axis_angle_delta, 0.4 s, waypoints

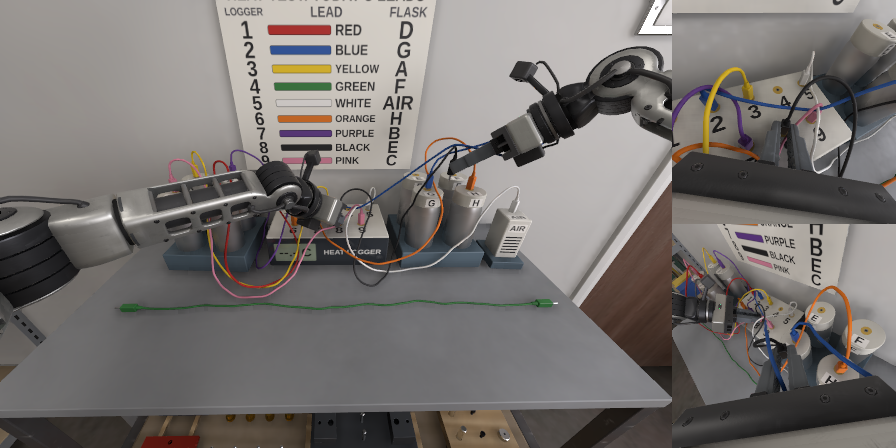R 571 -249 1043, 47 61 -65, 75 -66 -7, 11. L 631 -27 902, 61 -47 -64, -60 -80 0, 11. Base. Head -3 31. Camera 129 -4 1193, 85 -4 -52, -4 -100 0

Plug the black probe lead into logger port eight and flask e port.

right position: -2.8 3.6 1.7; rotation: 0.58 0.34 0.74 12.5; gripper: 0.0
left position: 0.1 0.1 -0.1; rotation: 0.87 0.24 0.42 0.4; gripper: 0.0
head: 0.2 0.1
